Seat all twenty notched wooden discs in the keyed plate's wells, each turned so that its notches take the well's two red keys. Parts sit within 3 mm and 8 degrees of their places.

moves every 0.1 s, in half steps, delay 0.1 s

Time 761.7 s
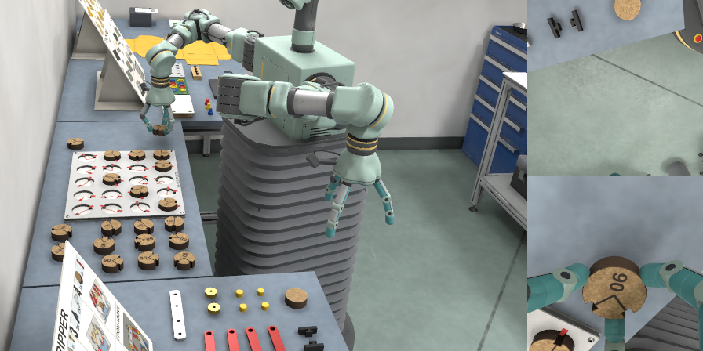C529 R435721726500600500593500536045t500469646i526515646m474515646e458651791 L566670524500600500454500589142t500582647i571459647m429459647e505623556

R468488469500452500500
R467492468500452500500e459488464 Le500500503
R467496468500452500500
R467496468500452500500
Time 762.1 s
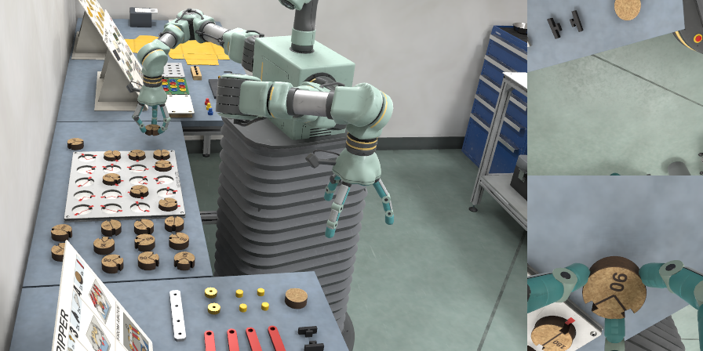C529 R429720720500600500580500559045t500469646i526515646m474515646e452650786 L565670524500600500454500589142t500582647i571459647m429459647e505623557

R468494469498452501500
R470492471498452501500
R470492471498452501500
R470492471501452502500
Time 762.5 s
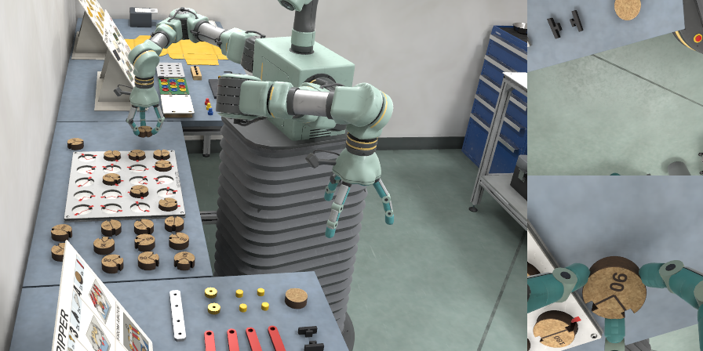C529 R424720715500600500561500579045t500469646i526515646m474515646e447648781 L565670524500600500454500589142t500582647i571459647m429459647e505623557

R470494471501452502500
R471494472500452500500
R471494472500452500500i486492494m513491495
R469494473498452501500
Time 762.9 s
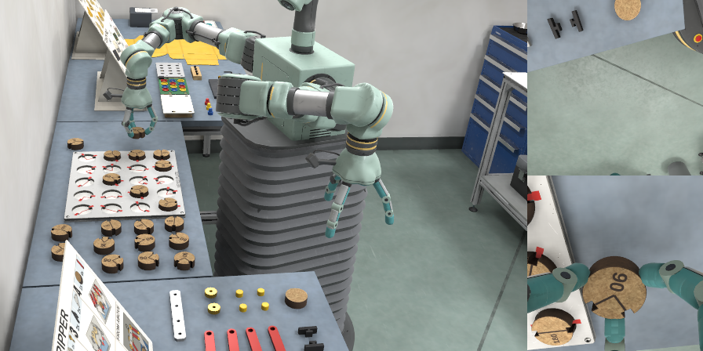C529 R419719711500600500537500593045t500469646i526515646m474515646e442647776 L565670524500600500454500589142t500582647i571459647m429459647e506623557

R468496472498452501500e473484462
R468496472500452500500
R468496472500452500500
R468496472500452500500
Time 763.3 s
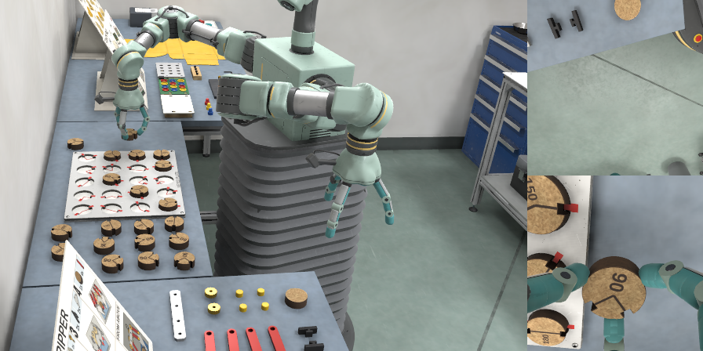C529 R413719706500600500511500599045t500469646i526515646m473514646e438645770 L566670524500600500454500589142t500582647i571459647m429459647e506623557

R467496473498452501500
R467496470498450501500
R468498472500452500500
R471500472501452502500
